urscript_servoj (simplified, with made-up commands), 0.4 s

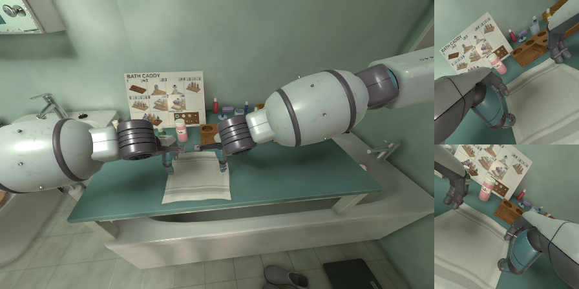R joints -41 142 59 127 48 -70 103, 656 -68 71, 2 0 -100, 100 -4 2, 52, tips 21 22 153, 30 94 154, 6 95 154. L joints 113 53 -92 128 43 -77 79, 664 127 69, 2 0 -100, -100 4 -2, 52, tips 21 -22 154, 30 -94 155, 6 -94 154. Torso joints 370. Base. Head -6 41. Camera 239 -8 528, 75 -7 -66, -10 -100 0
right: servoj([-0.7188, 2.4712, 1.0325, 2.2180, 0.8354, -1.2188, 1.8036])
right: rq_move(144)
right: set_thumb([0.021, 0.022, 0.153])
right: set_index([0.030, 0.094, 0.154])
right: set_middle([0.006, 0.095, 0.154])
left: servoj([1.9742, 0.9192, -1.6054, 2.2280, 0.7482, -1.3381, 1.3807])
left: rq_move(144)
left: set_thumb([0.021, -0.022, 0.154])
left: set_index([0.030, -0.094, 0.155])
left: set_middle([0.006, -0.094, 0.154])
set_torso([0.370])
set_base([0.000, 0.000, 0.0000])
set_head([-0.0995, 0.7221])

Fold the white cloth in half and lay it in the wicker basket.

right: servoj([-0.7626, 2.4841, 1.0098, 2.2033, 0.7772, -1.2103, 1.8348])
right: set_middle([0.006, 0.094, 0.154])
left: servoj([1.9473, 0.9139, -1.6405, 2.2119, 0.7013, -1.3080, 1.4000])
left: rq_move(145)
left: set_thumb([0.021, -0.023, 0.153])
left: set_index([0.030, -0.093, 0.155])
set_base([0.000, 0.000, 0.0003])
